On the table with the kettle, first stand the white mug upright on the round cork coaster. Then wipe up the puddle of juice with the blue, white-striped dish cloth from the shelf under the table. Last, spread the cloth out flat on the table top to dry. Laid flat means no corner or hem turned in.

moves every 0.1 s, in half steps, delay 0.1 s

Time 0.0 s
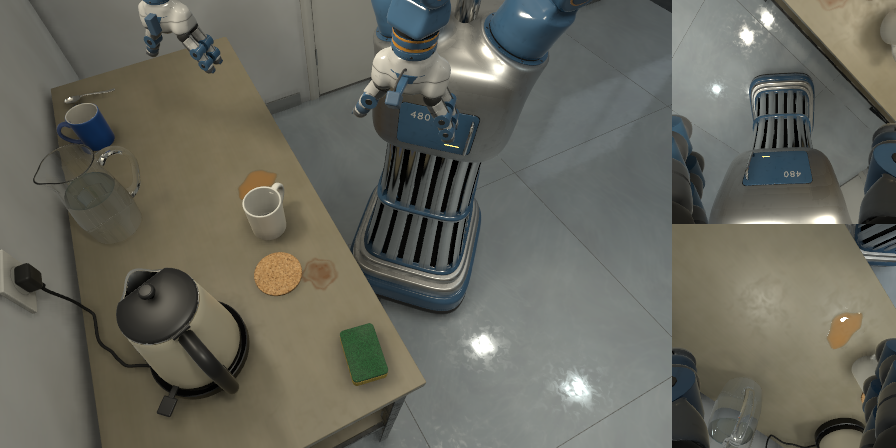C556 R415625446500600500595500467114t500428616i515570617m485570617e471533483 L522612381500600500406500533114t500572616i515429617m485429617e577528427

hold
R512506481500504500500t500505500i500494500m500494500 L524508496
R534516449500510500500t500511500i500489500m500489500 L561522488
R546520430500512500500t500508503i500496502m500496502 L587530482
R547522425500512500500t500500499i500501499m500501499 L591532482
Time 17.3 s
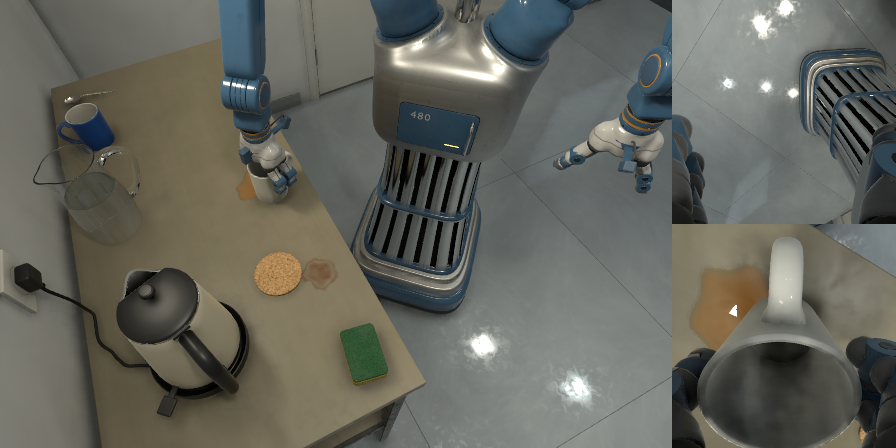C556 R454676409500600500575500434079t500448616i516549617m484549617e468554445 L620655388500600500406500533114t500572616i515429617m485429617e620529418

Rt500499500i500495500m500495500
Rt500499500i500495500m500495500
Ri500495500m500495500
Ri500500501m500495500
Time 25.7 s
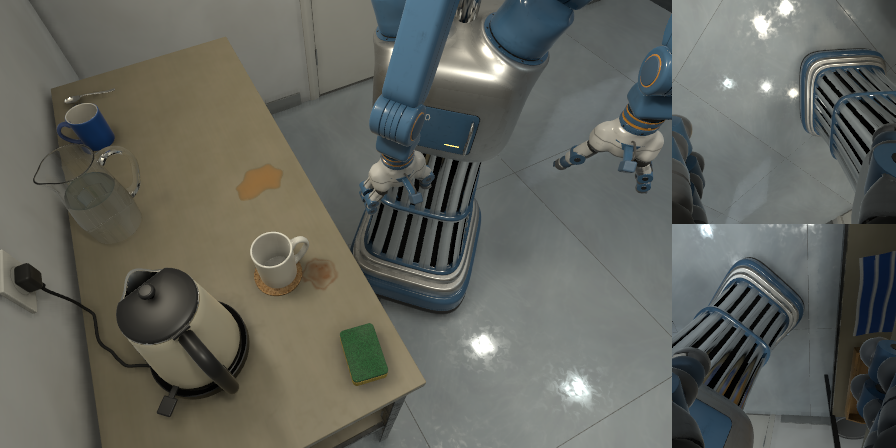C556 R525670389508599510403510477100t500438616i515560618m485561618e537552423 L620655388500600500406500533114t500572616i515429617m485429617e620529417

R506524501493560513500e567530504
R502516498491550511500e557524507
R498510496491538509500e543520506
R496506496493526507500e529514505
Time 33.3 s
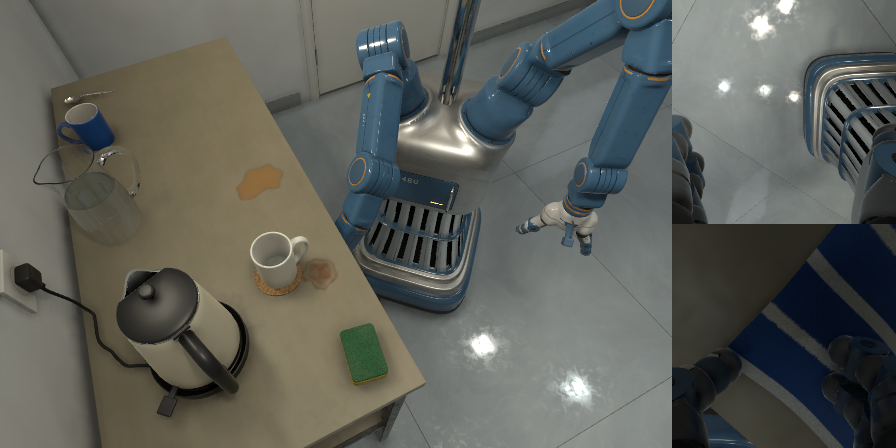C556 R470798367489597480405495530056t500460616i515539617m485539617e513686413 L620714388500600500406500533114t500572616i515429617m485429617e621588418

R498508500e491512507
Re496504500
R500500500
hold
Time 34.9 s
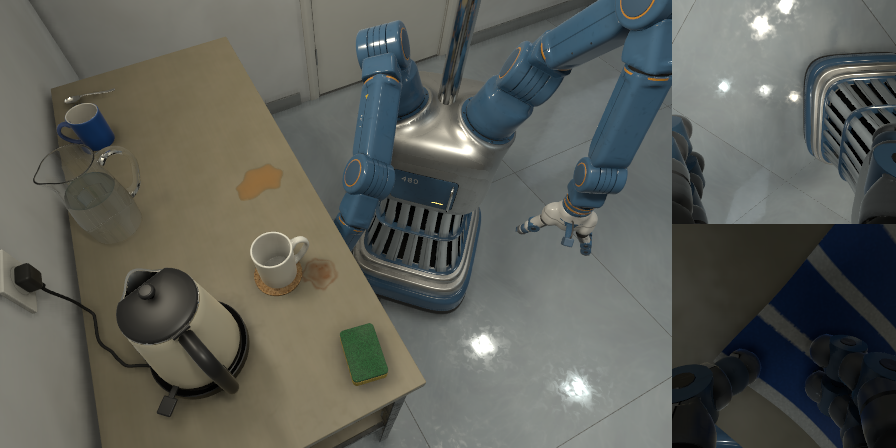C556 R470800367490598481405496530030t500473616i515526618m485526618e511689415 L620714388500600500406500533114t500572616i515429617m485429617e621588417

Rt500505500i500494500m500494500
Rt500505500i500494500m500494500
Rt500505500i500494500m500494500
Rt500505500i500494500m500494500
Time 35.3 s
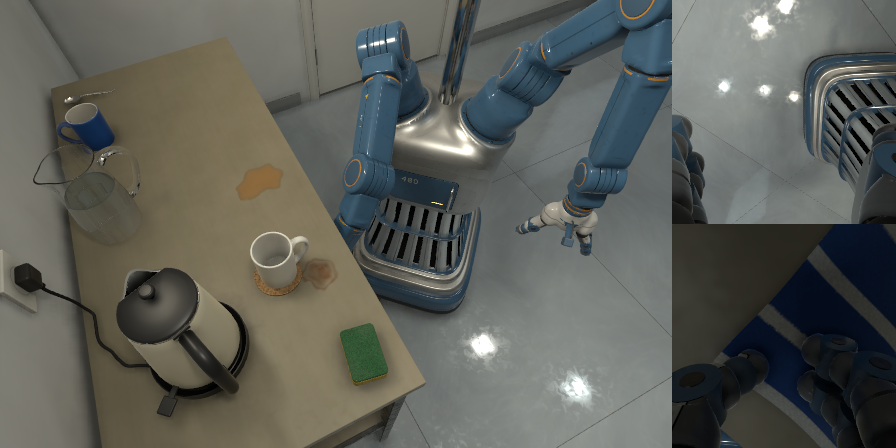C556 R470800367490598481405496530019t500479616i515520618m485520618e511689415 L620714388500600500406500533114t500572616i515429617m485429617e621588417

Rt500505500i500494500m500494500
Rt500505500i500493502m500493502
Rt500505500i500492502m500492502
Rt500506500i500492500m500492500
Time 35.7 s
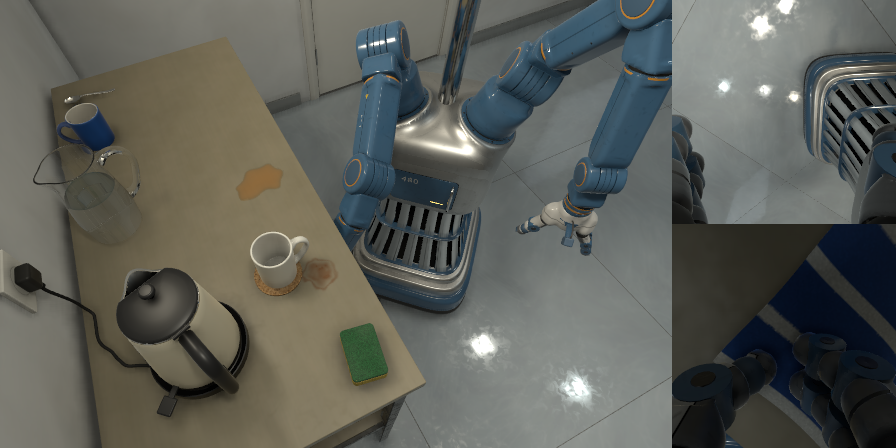C556 R470800367489598481405495530007t500484616i515515620m485514619e511689414 L620714388500600500406500533114t500572616i515429617m485429617e621588417

Rt500506500i500492498m500494499
R500506500t500506500m500495498
Rt500506499
Rt500502499i500499500m500499500
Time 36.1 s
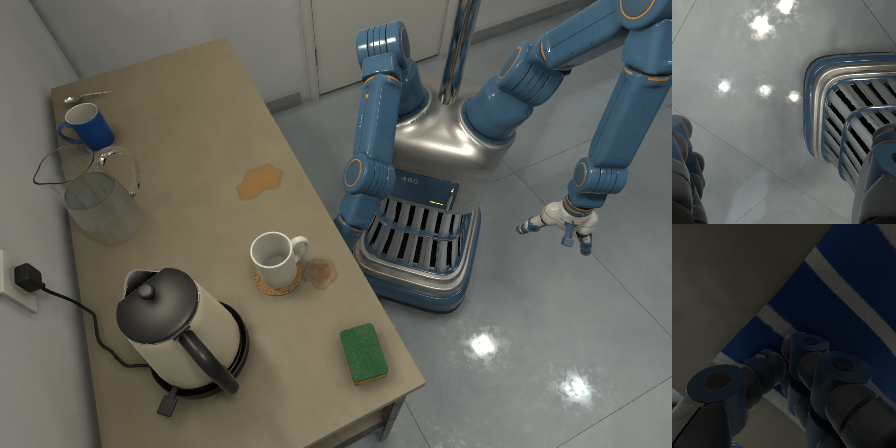C556 R470800367489598481405495529000t500490617i515507619m485509620e511689414 L620714388500600500406500533114t500572616i515429617m485429617e621588417

Rt500506496i500496498m500495498
Rt500509493i500492496m500491496
Rt500512491i500488493m500488493
Rt500511492m500488493
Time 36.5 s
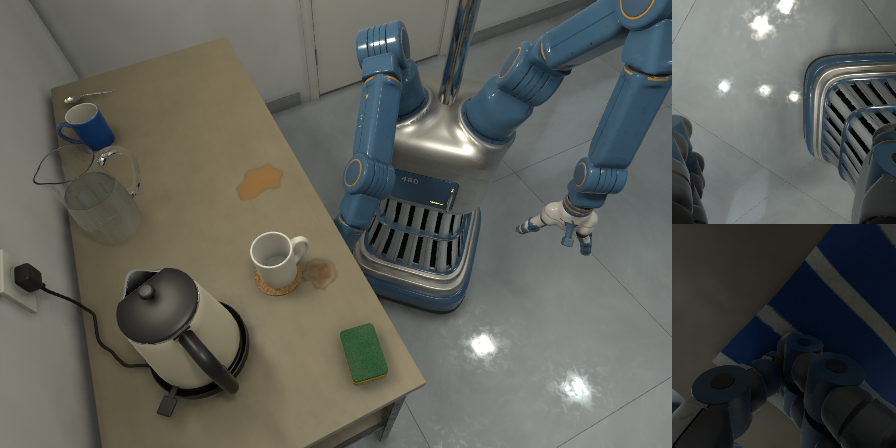C556 R470800367489598481405495529000t500494614i516505618m485506619e511689415 L620714388500600500406500533114t500572616i515429617m485429617e621588417

R504494504498500502500t500509494i499492495m500491495
R511486505496500502500t500509495i499491495m500490494
R512482505496500502500t500509496m501491495e501460486
R513484507496500502500i498492495e493462487
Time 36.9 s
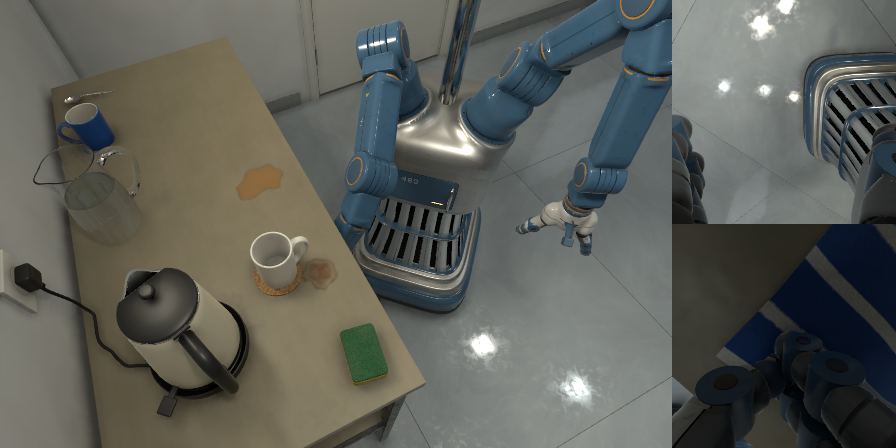C556 R471798367488597479405495530000t500497613i517503617m483503617e512686413 L620714388500600500406500533114t500572616i515429617m485429617e621588418

R508490503498500502500e495478492
Rt500494502i497505502m503504502e500492498
hold
Ri498505503m502505503
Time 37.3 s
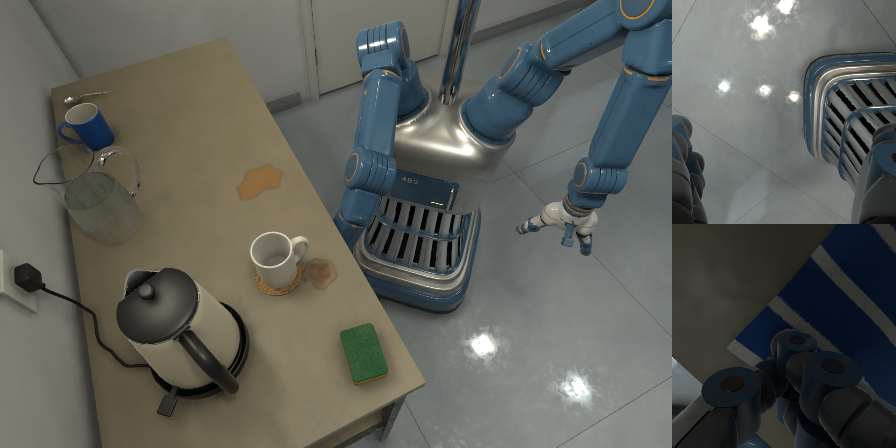C556 R473796368487597478405494530000t500497614i518502616m482502617e511680411 L620714388500600500406500533114t500572616i515429617m485429617e621588418

Rm502504502
hold
Rm502502501
Rt500501500i498500500m502499500
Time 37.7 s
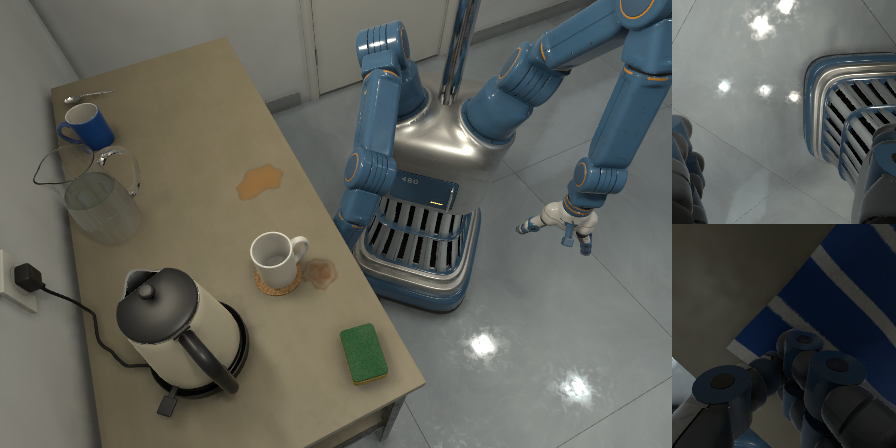C556 R473796368487597478405494530000t500493615i517505618m483505618e511680411 L620714388500600500406500533114t500572616i515429617m485429617e621588418

Rt500503498i498497498m502497498
Rt500505497i498495497m501495497
Rt500504498i499497498m501496498
Rt500501500i499499500m501500500
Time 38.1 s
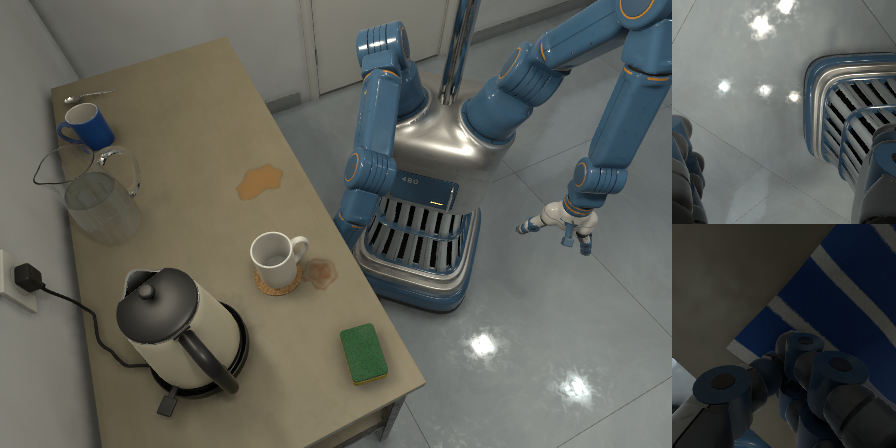C556 R473796368487597478405494530000t500494615i516504618m484503617e511680411 L620714388500600500406500533114t500572616i515429617m485429617e621588418

Rt500501500i499500501m501501501
Rt500499500
Ri499500500m501501500
Rt500499500i499501500m501501500
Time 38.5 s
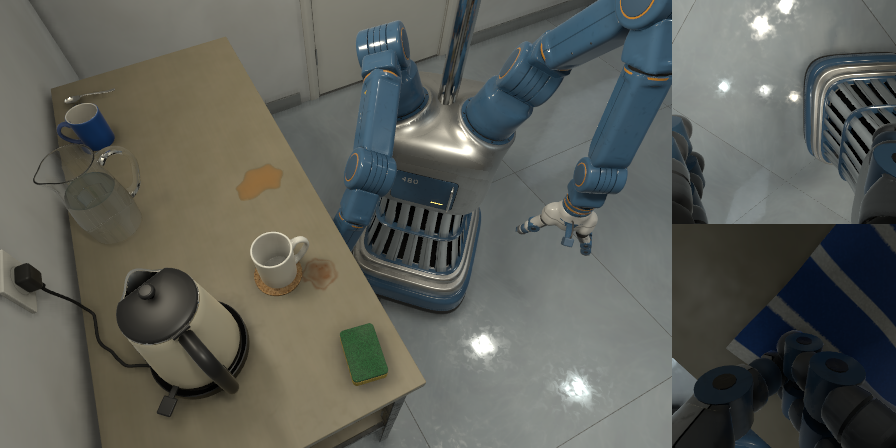C556 R473796368487597478405494530000t500493615i516505618m484505618e511680411 L620714388500600500406500533114t500572616i515429617m485429617e621588418

Rt500501500i499500500m501500500
Rm501499500
Rt500501499
Rt500500499
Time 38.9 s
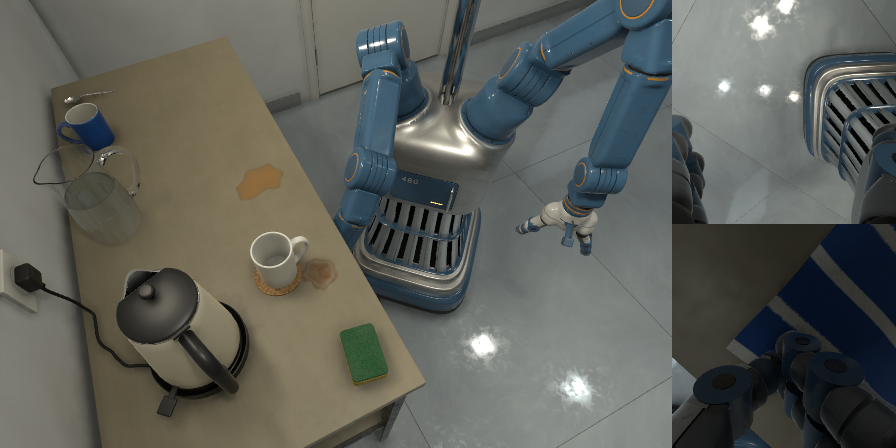C556 R473796368487597478405494530000t500493616i516504618m484506619e511680411 L620714388500600500406500533114t500572616i515429617m485429617e621588418

hold
Rt500499501i499502501m501501500
hold
hold
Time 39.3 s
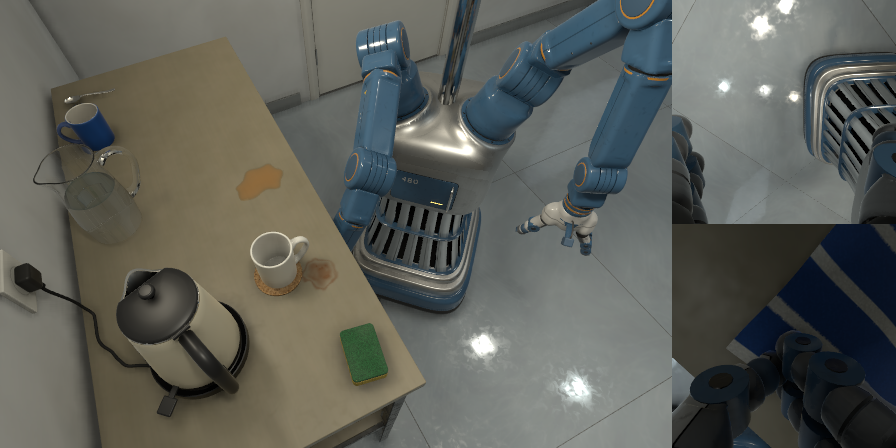C556 R473796368487597478405494530000t500492616i516504618m484505618e511680411 L620714388500600500406500533114t500572616i515429617m485429617e621588418

hold
hold
Rm501502501
R500498502e516508501
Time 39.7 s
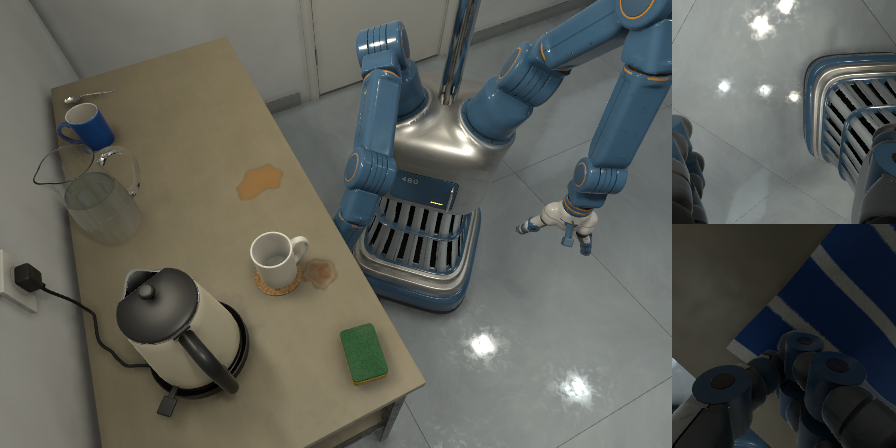C556 R473796368487597478405494530000t500492616i516505618m484504618e511680411 L620714388500600500406500533114t500572616i515429617m485429617e621588418

Re530516501
Re534522503
Re535526505
Re537528509
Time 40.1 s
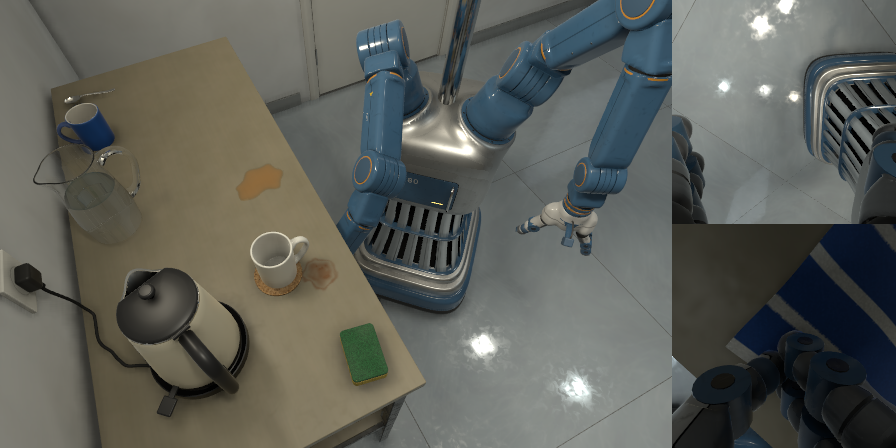C556 R473796368487597478405494530000t500492616i516505618m484505618e517683412 L620714388500600500406500533114t500572616i515429617m485429617e621588417

hold
hold
R500500498
hold
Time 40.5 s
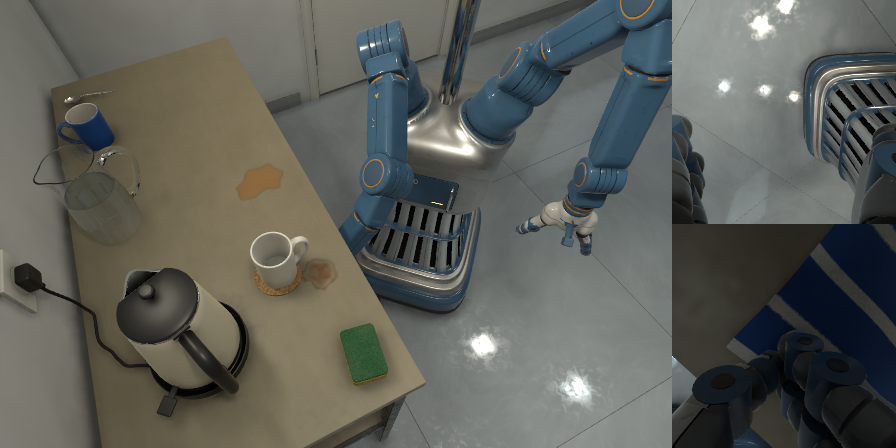C556 R473796368487597478405494530000t500492616i516505618m484505618e521687413 L620714388500600500406500533114t500572616i515429617m485429617e621588418

hold
hold
hold
hold
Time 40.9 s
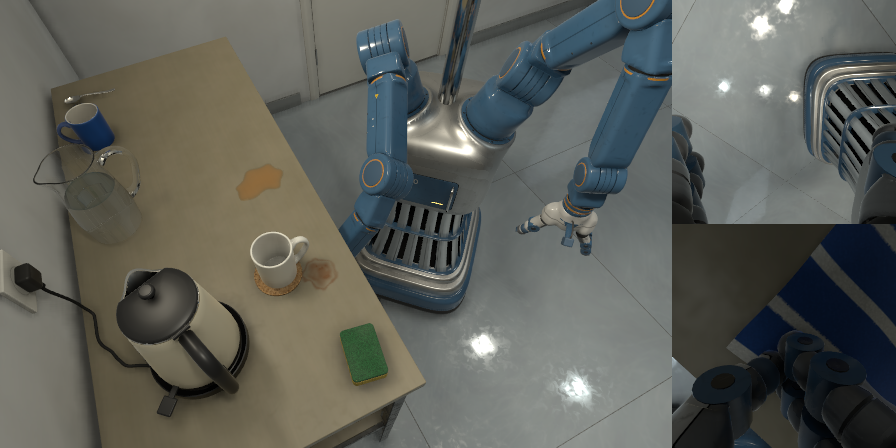C556 R473796368487597478405494530000t500492616i516505618m484505618e521687413 L620714388500600500406500533114t500572616i515429617m485429617e621588417

hold
hold
hold
hold
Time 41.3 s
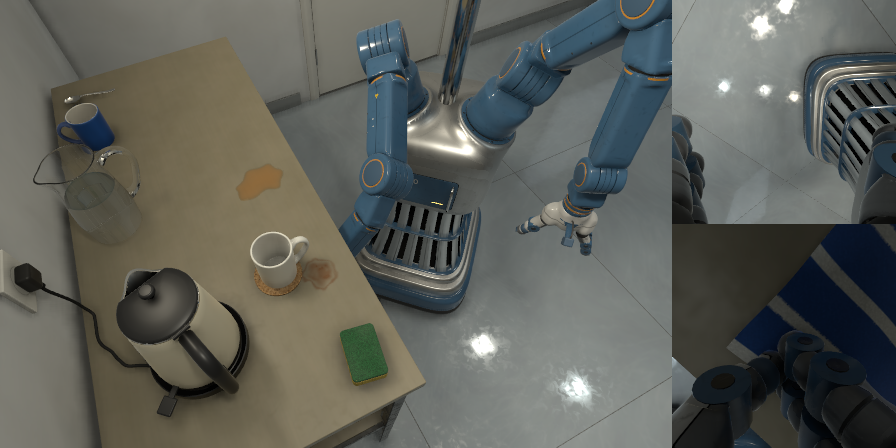C556 R473796368487597478405494530000t500492616i516505618m484505618e521687413 L620714388500600500406500533114t500572616i515429617m485429617e621588417

hold
hold
hold
hold
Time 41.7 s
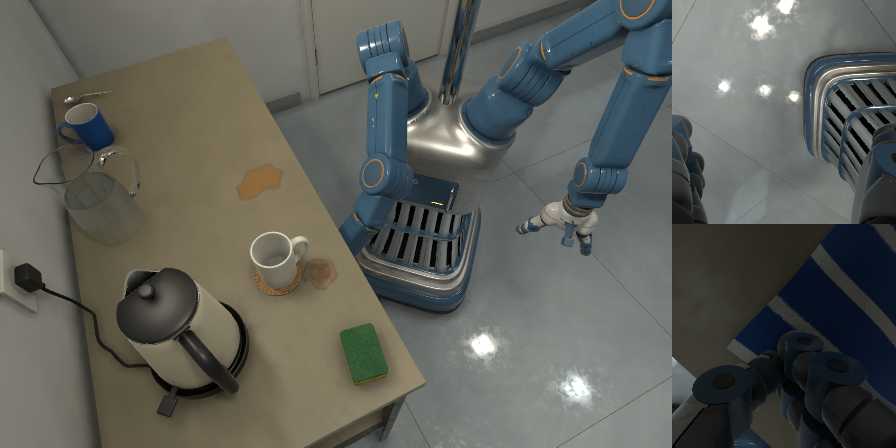C556 R473796368487597478405494530000t500492616i516505618m484505618e521687413 L620714388500600500406500533114t500572616i515429617m485429617e621588417

hold
hold
hold
hold
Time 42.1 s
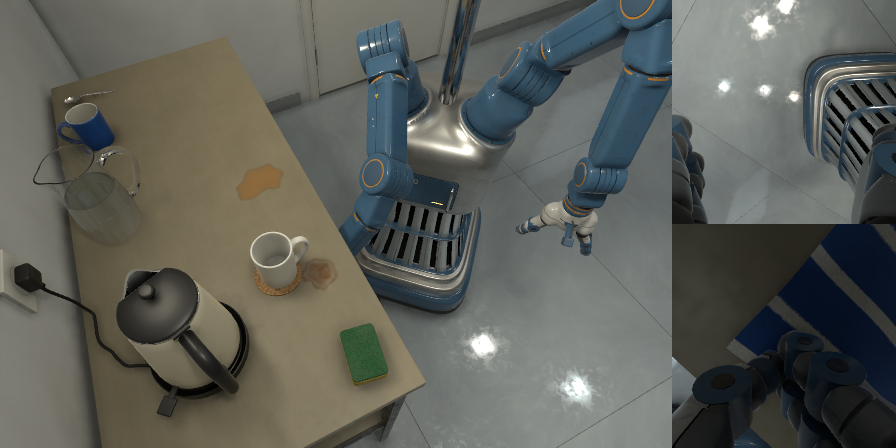C556 R473796368487597478405494530000t500492616i516505618m484505618e521687413 L620714388500600500406500533114t500572616i515429617m485429617e621588417

hold
hold
hold
R498500500
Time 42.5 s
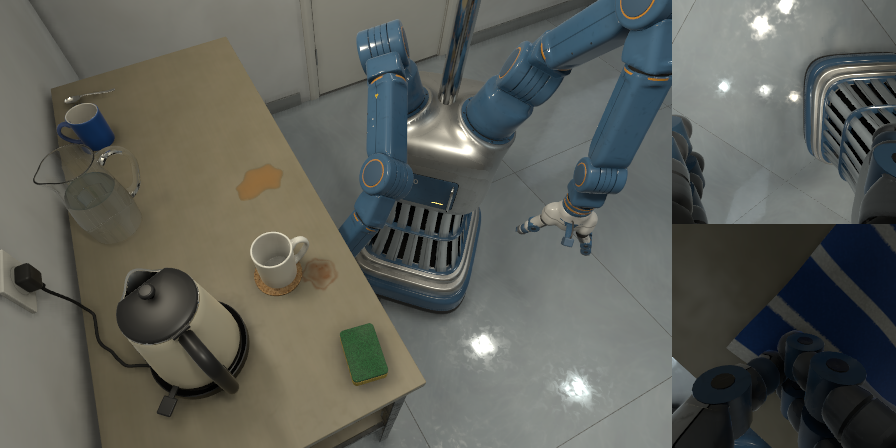C556 R473796368487597478405494530000t500492616i516505618m484505618e521687413 L620714388500600500406500533114t500572616i515429617m485429617e621588417

Rt500494501i499506502m501506502
R498502500502500500500t500481503i499520504m501520504
R496502498t500472500i499530500m501531500e488496501
R496502498502500500500t500474499i500529498m500530498e484496499
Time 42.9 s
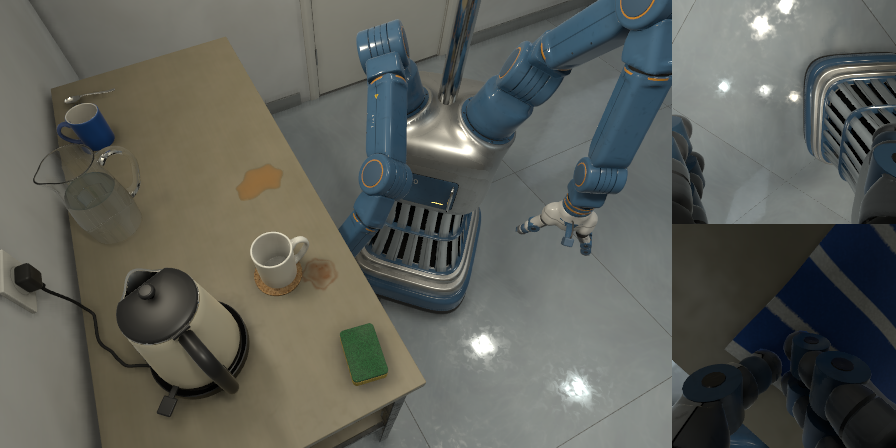C556 R472797368487597479405494530006t500483618i516512621m484512621e521688413 L620714388500600500406500533114t500572616i515429617m485429617e621588418

R496500498t500483498e488498499
R498502500502500500500t500490498i500514497e490500501
R496502500e490500501
R496502498502500500500e490500501
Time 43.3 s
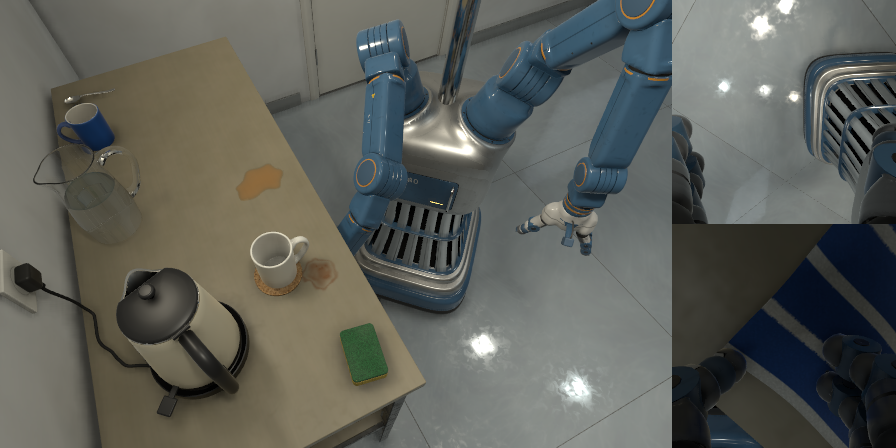C556 R471797368487597480405493530051t500462616i515536618m484536618e518687413 L620714388500600500406500533114t500572616i515429617m485429617e621588417

Re490500501
R498500498502500500500m500501499
R496502498e488504501
R496504500e488500501
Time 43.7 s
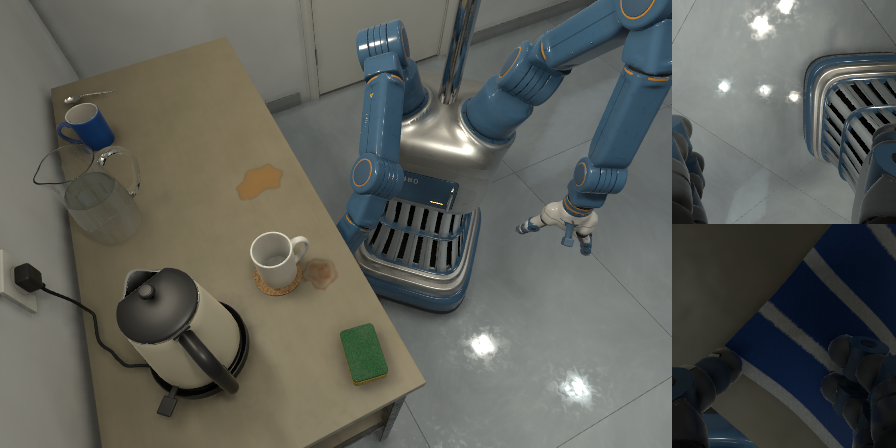C556 R471798367487597482405493529055t500460616i515539617m484538618e516687413 L620714388500600500406500533114t500572616i515429617m485429617e621588417

R496500498502500500500e490500501
R498500498e492502501
R498502498e492502503
R498504500e492504503
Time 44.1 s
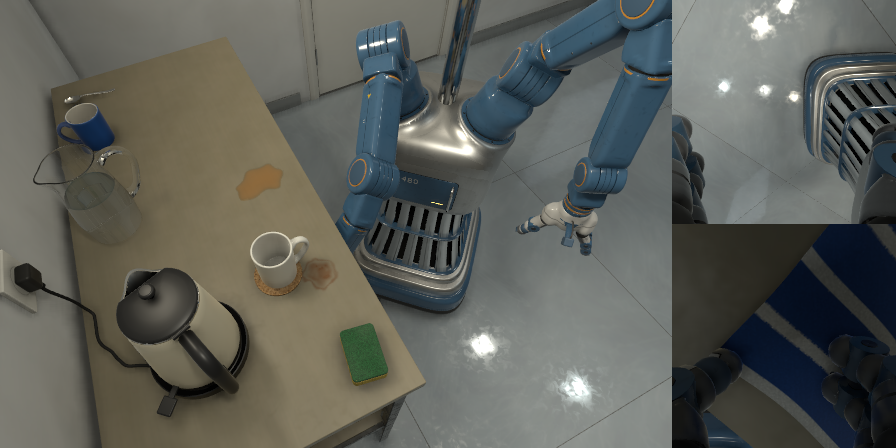C556 R470798367487598483405493529056t500460616i515539617m484539617e513688414 L620714388500600500406500533114t500572616i515429617m485429617e621588418

R500506500e492506503
R500508500e490506503
R500508500e490506503
Re494504503
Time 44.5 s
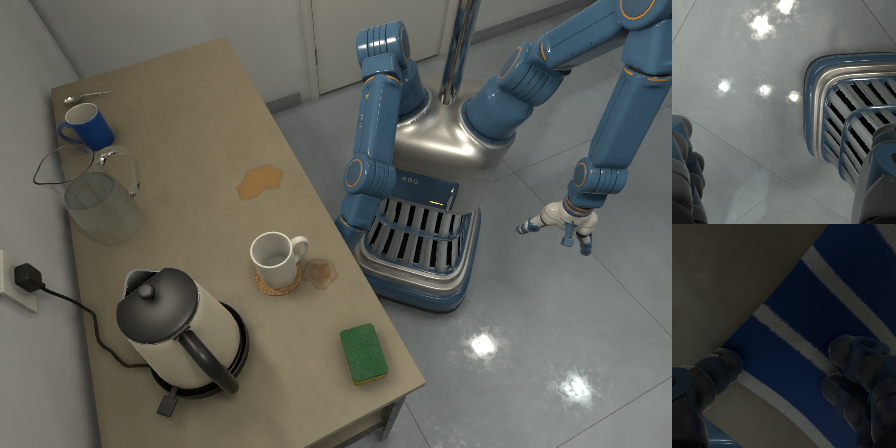C556 R470800367487598483405493529056t500460616i515539617m484539617e511689414 L620714388500600500406500533114t500572616i515429617m485429617e621588417

hold
hold
hold
hold
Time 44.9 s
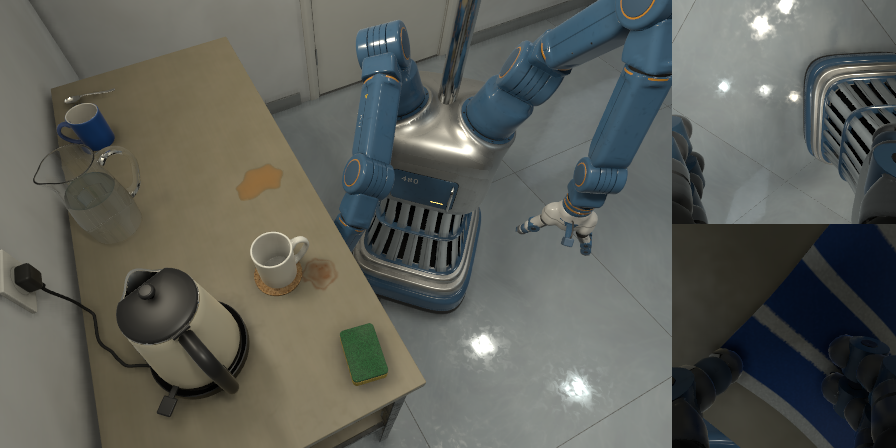C556 R470800367487598483405493529055t500460616i515539617m484539617e511689415 L620714388500600500406500533114t500572616i515429617m485429617e621588417

R500502502
R500504500t500499501
hold
hold
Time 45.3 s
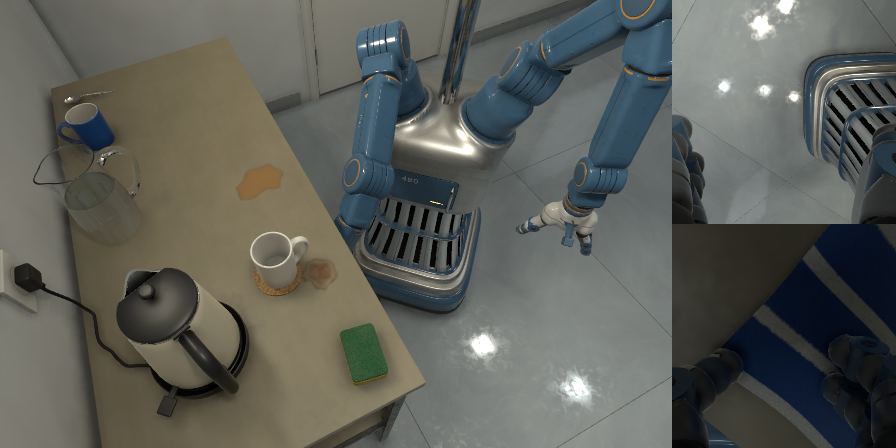C556 R470800367488598482405493529055t500461616i515539617m484539617e510689415 L620714388500600500406500533114t500572616i515429617m485429617e621588417

hold
R500506502
Rt500498500
hold
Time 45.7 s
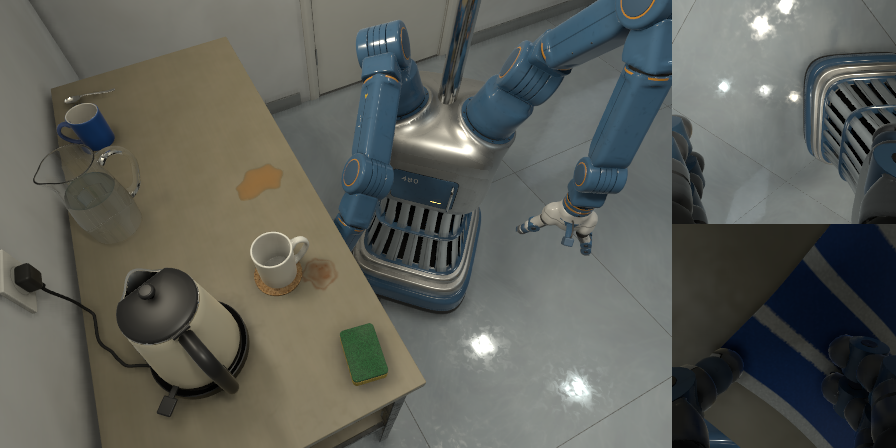C556 R470800367488598482405494529055t500461616i515539617m484539617e510689415 L620714388500600500406500533114t500572616i515429617m485429617e621588417

hold
R498506502500502500500t500498501
R498508502500500496500
R498508500499498494500t500498501
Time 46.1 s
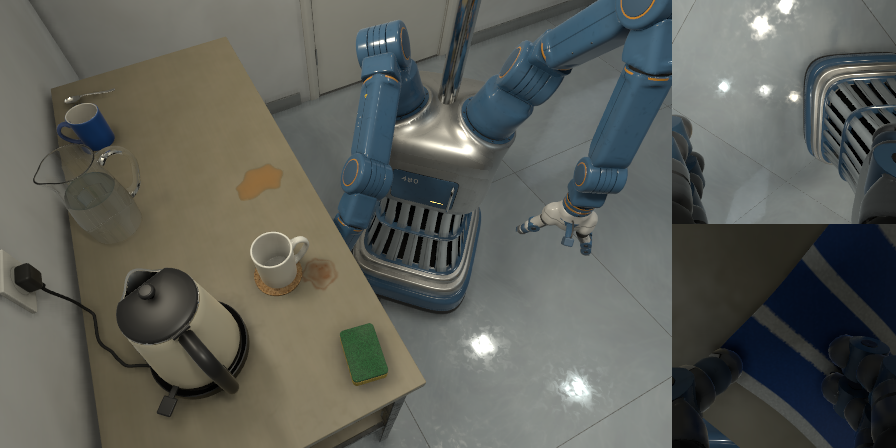C556 R470800367489598482405495530056t500460616i515539617m484539617e510689415 L620714388500600500406500533114t500572616i515429617m485429617e621588417

hold
R500504502
hold
Rm501500501
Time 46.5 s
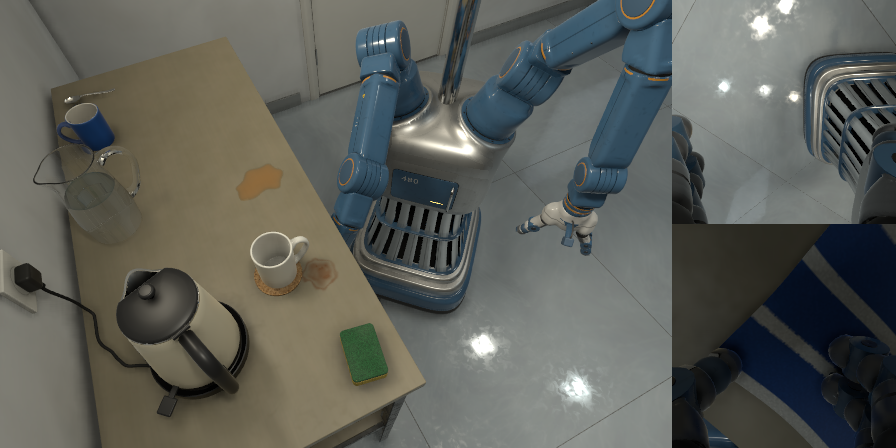C556 R469800367492598482404497529056t500460616i515539617m484538617e507689415 L620714388500600500406500533114t500572616i515429617m485429617e621588417

hold
Rm501501501
R502506502t500505500i500495500m501495500
hold
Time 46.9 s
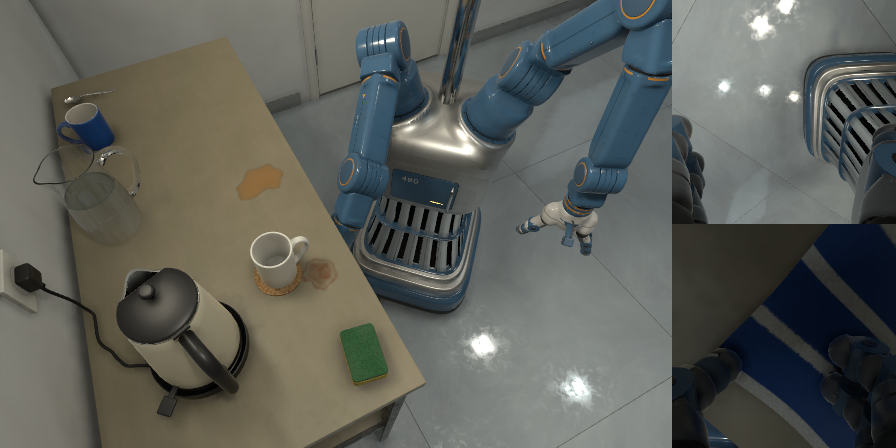C556 R469800367491598482404497529056t500460616i515539617m484538617e508689415 L620714388500600500406500533114t500572616i515429617m485429617e621588417

Rt500506500
Rt500506500i500495500m500495500
R498508502t500506500i500495500m500495500
Rt500506499i500495500
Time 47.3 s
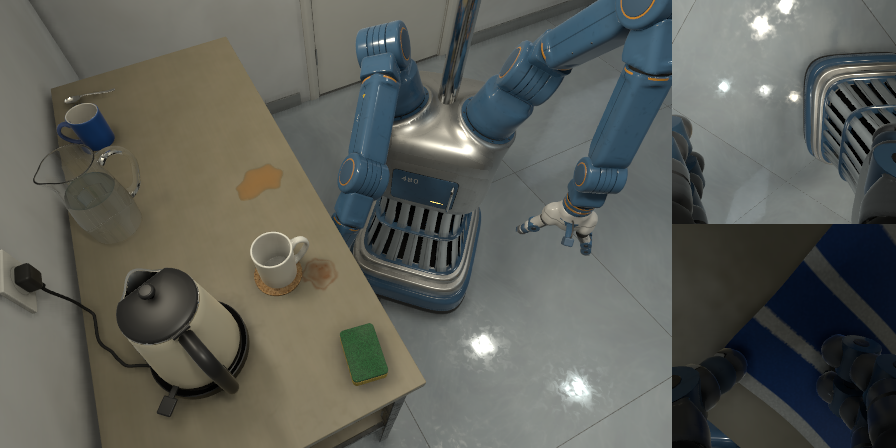C556 R470800366492598482404497529047t500464616i515533617m485534617e508689415 L620714388500600500406500533114t500572616i515429617m485429617e621588417

Rt500506499i500495500m500495500
Rt500506500i500495500m500495500
R502506502t500505500i500495500
Rt500505500i500495500m500495500
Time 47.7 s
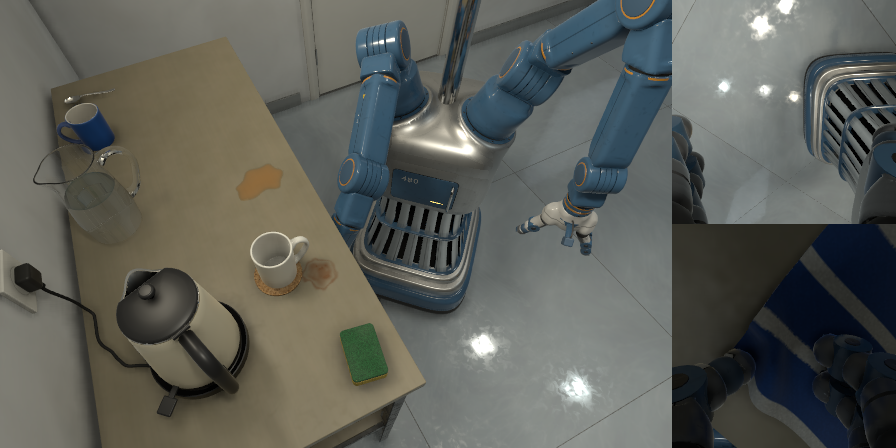C556 R469800366491598482404497529037t500470616i515528617m485532617e508690416 L620714388500600500406500533114t500572616i515429617m485429617e621588417

R502508502t500505500i500495500m499495500
Rt500505500i500495500m499495500
Rt500505500i500495500m499495500
Rt500505500i500495500m499494500
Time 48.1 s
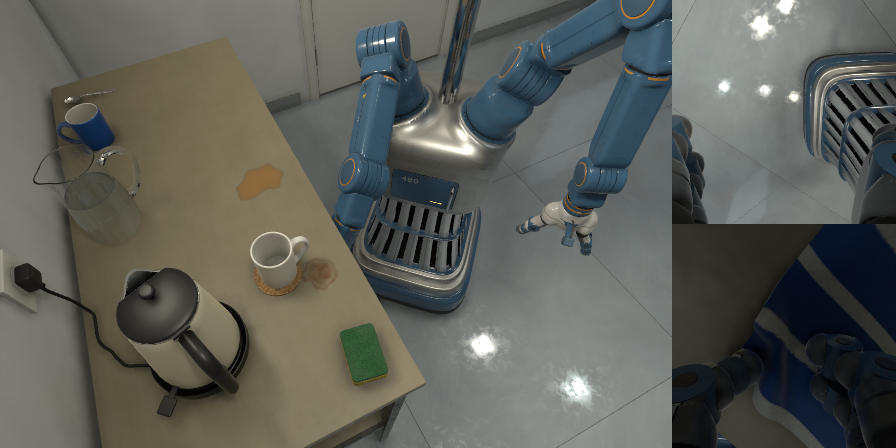C556 R469800366491598482404496529029t500475616i515523617m485530618e508690416 L620714388500600500406500533114t500572616i515429617m485429617e621588417

Rt500505500i500495500
Rt500505500i500495500m499494500
Rt500505500i500494500m499494500
Rt500505500i500494500m499493500
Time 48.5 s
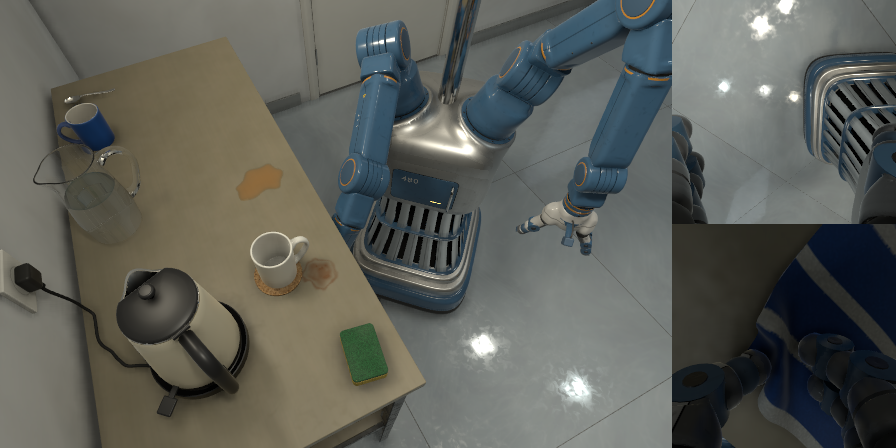C556 R469800367490598482404495528020t500480616i515518618m485528618e508690415 L620714388500600500406500533114t500572616i515429617m485429617e621588417

Rt500505500i500493502m499493499
Rt500505500i500493502m499492499
R506508501t500505500i500492500m499492499
Rt500506500m499493499
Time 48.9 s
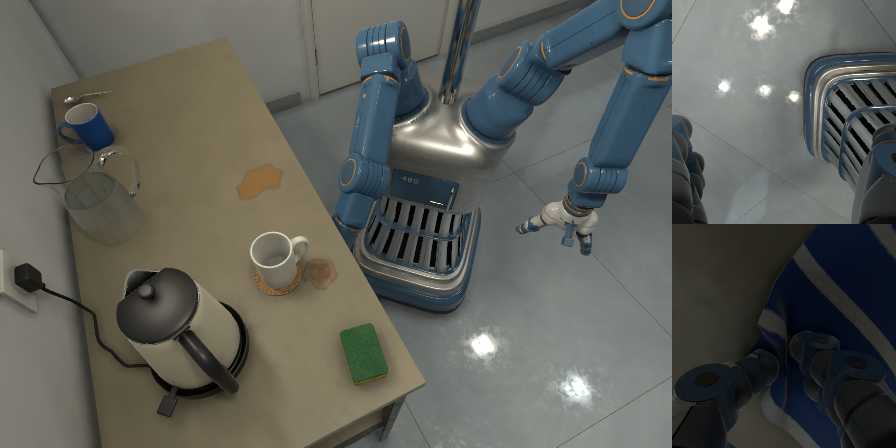C556 R469800367490598483404495528010t500486616i516513621m486525618e508690415 L620714388500600500406500533114t500572616i515429617m485429617e621588417

Rt500506500i500494498m499493500
Rt500506499m499493499
R504508500t500506500
Rt500505499m499493499
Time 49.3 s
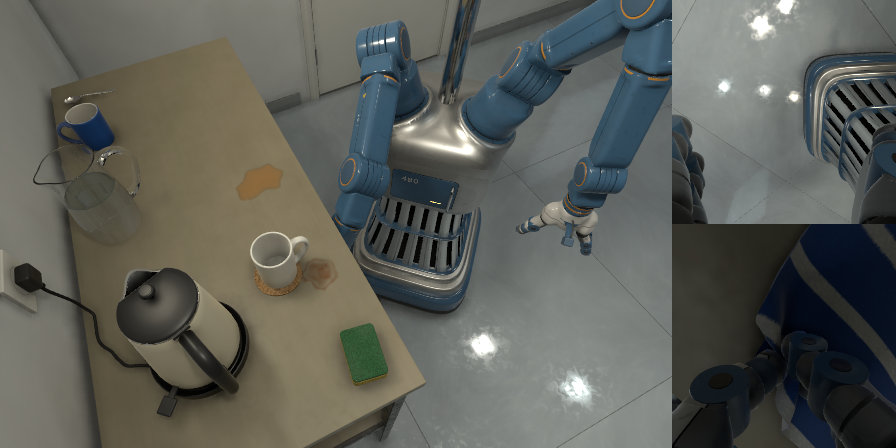C556 R469800367490598482404496529000t500491616i516508620m486519618e508689415 L620714388500600500406500533114t500572616i515429617m485429617e621588417

hold
Rt500502499i499501501m499494502
Rm499494503
Rm499493502
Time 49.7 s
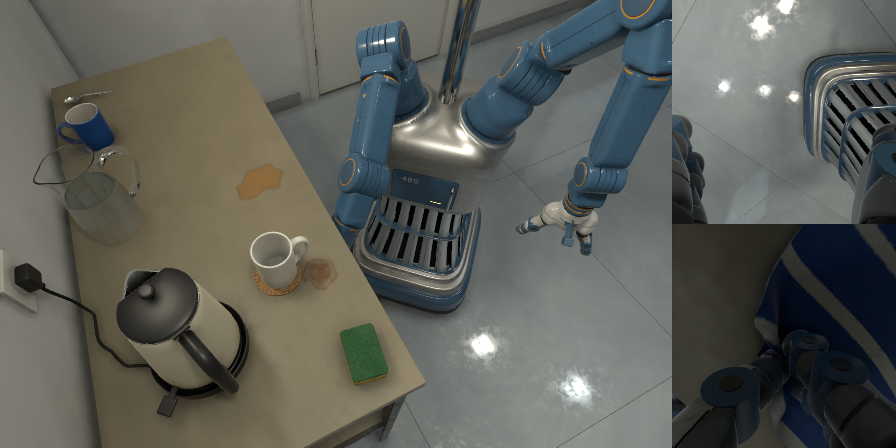C556 R469800366490598482404496529000t500493617i516509620m486513618e508690415 L620714388500600500406500533114t500572616i515429617m485429617e621588417

Rm500494500
R504512504m500495498
Rt500505497i499497499m500498499
R502508504t500511493i500493496m500493496
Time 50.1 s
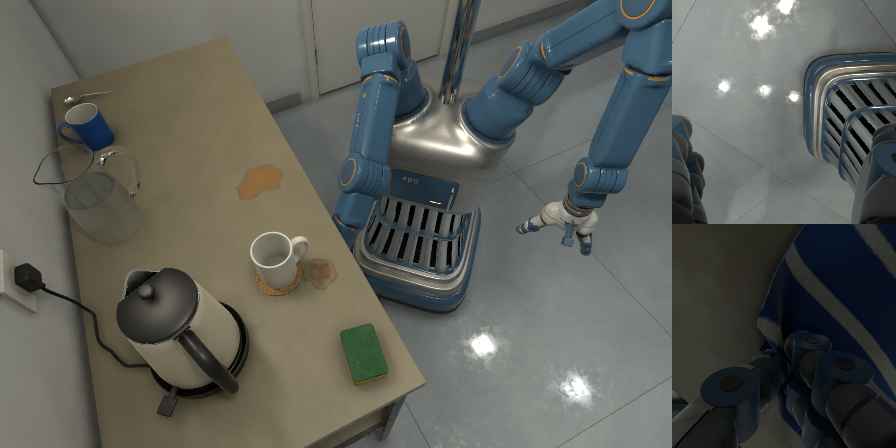C556 R469800366491598482404496529000t500492618i516510620m485509620e508689415 L620714388500600500406500533114t500572616i515429617m485429617e621588417

Rt500517489i500488494m500489494
R502508504t500518487i500488493m500488493
hold
R502508504
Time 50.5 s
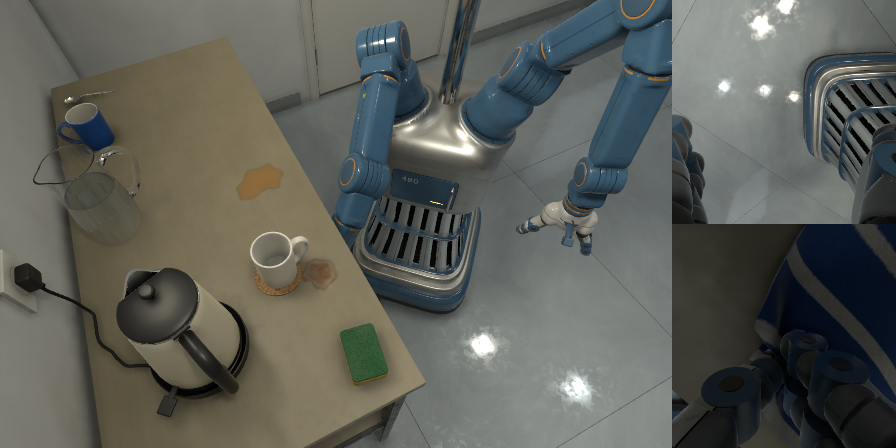C556 R469800366491598482404496529000t500493617i517507619m485508620e508689415 L620714388500600500406500533114t500572616i515429617m485429617e621588417

Rt500517488
hold
hold
R525500510501510506500t500516489i498490495m501489494
